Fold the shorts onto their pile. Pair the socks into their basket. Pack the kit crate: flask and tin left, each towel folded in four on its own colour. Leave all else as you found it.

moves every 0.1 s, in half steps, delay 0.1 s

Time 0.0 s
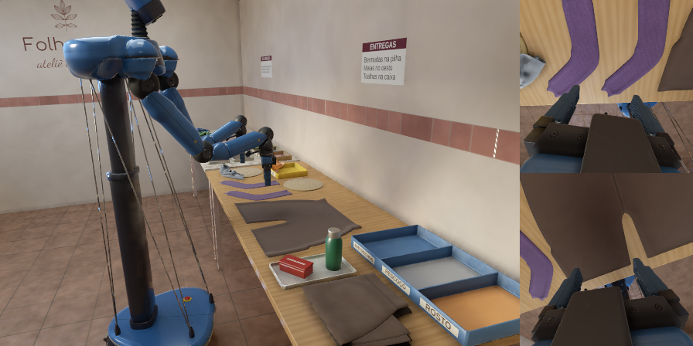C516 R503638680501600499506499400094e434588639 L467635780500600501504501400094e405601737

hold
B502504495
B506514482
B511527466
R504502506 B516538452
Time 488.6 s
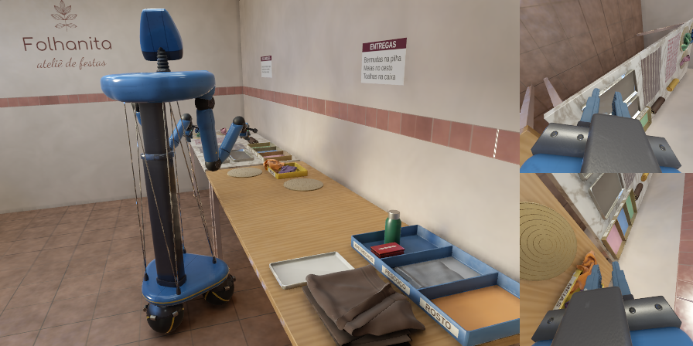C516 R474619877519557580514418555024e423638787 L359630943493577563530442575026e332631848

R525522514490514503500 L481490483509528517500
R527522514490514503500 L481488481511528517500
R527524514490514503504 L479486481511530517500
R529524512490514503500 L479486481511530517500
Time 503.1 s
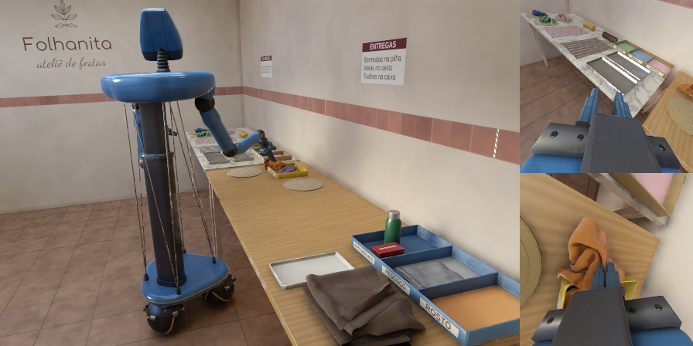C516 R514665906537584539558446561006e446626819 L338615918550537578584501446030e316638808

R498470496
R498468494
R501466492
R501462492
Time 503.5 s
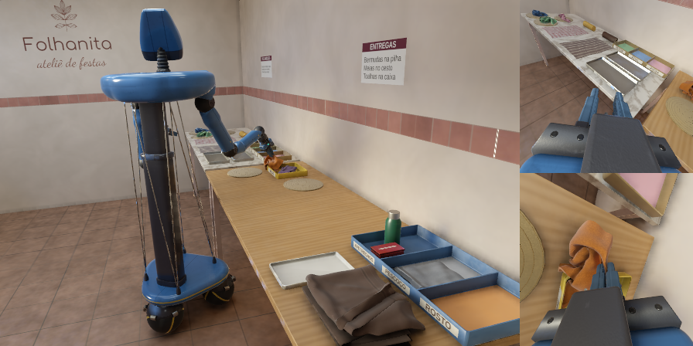C516 R514658904537584540558446561006e446626819 L338615918550537578584501446030e316638808

R501456492502498498500
R501454492
R501456492502498498500
R502460494502498496500
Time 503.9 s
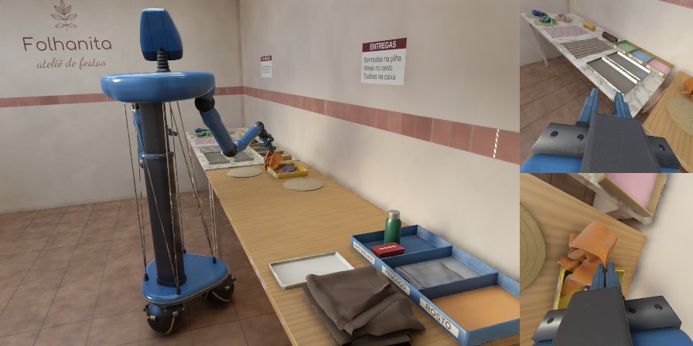C516 R514649903538583541557445561006e446625819 L338615918550537578584501446030e316638808

R502466494502498498500
R500470494502498498500
R498476494502498498500
R498486496
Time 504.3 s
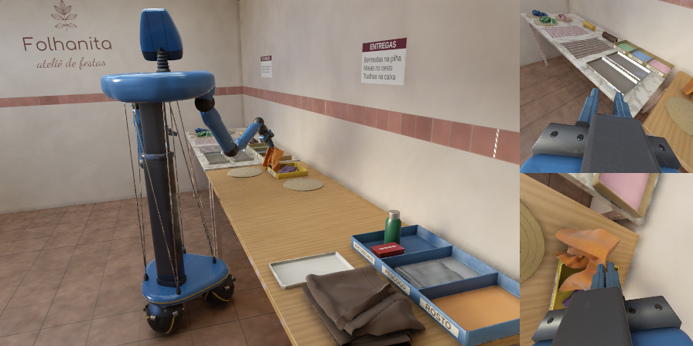C516 R514641901539582543554442561006e447625819 L338615918550537578584501446030e316638808

hold
hold
hold
hold
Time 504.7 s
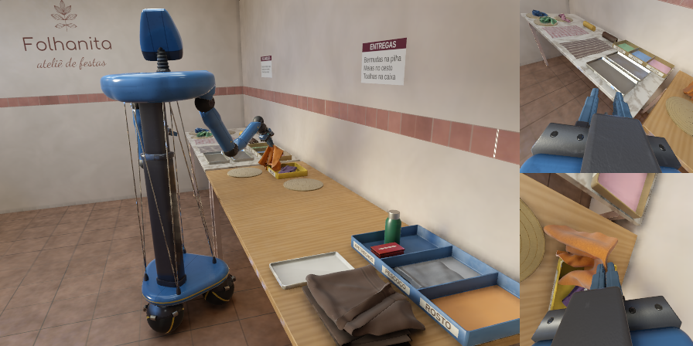C516 R514639901539582543554442561006e447625819 L338615918550537578584501446030e316638808

hold
hold
hold
hold
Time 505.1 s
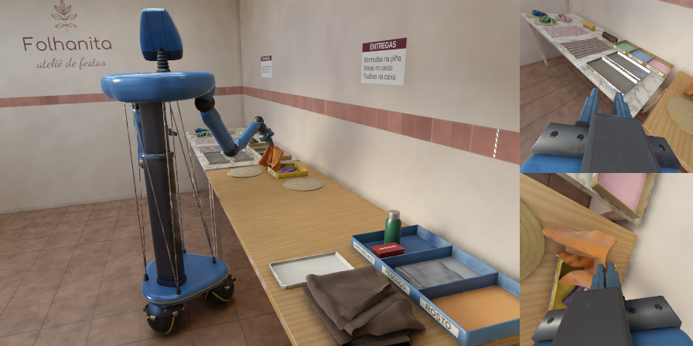C516 R514639901539582543554442561006e447625819 L338615918550537578584501446030e316638808

hold
hold
hold
hold
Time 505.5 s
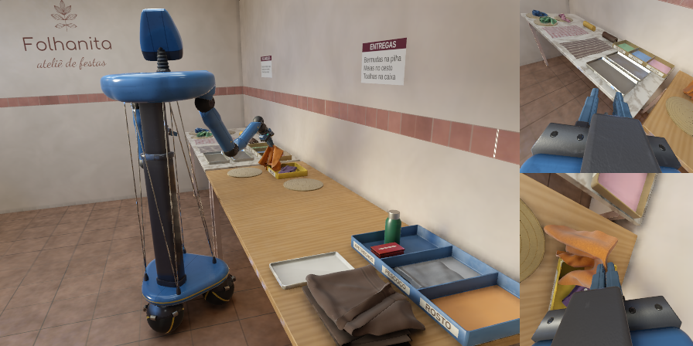C516 R514639901539582543554442561006e447625819 L338615918550537578584501446030e316638808

hold
hold
hold
hold
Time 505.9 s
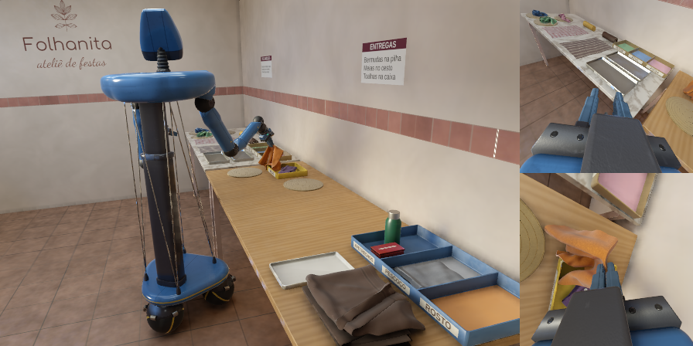C516 R514639901539582543554442561006e447625819 L338615918550537578584501446030e316638808

hold
hold
hold
hold
R500484500502500498500
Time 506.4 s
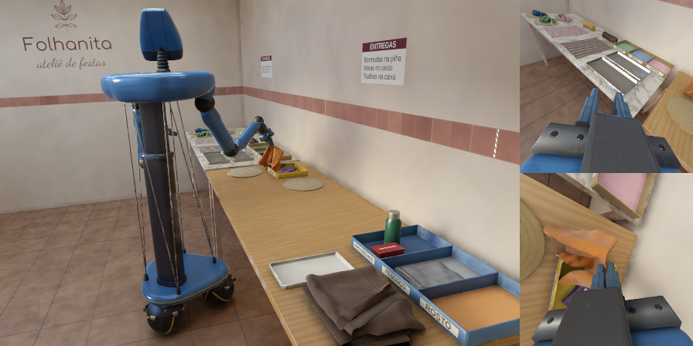C516 R514639901539582543554442561006e447625819 L338615918550537578584501446030e316638808

R500466502504498496500
R498452502504498496500
R496444502506500494500
R496440500506500494500
